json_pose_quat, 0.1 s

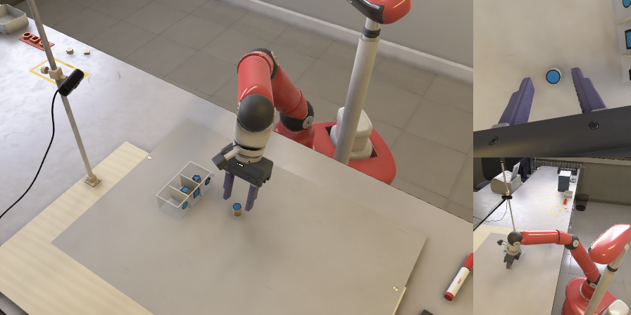R 365 494 64, 21 21 -96, 71 -71 0, 50. Camera 499 1145 897, -14 -68 -72, -98 20 0
{"arm": {"position": [0.365, 0.494, 0.064], "rotation": [0.058, -0.913, -0.380, -0.136], "gripper": 0.050}}

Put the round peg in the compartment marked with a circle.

{"arm": {"position": [0.368, 0.496, 0.048], "rotation": [0.058, -0.913, -0.379, -0.137]}}
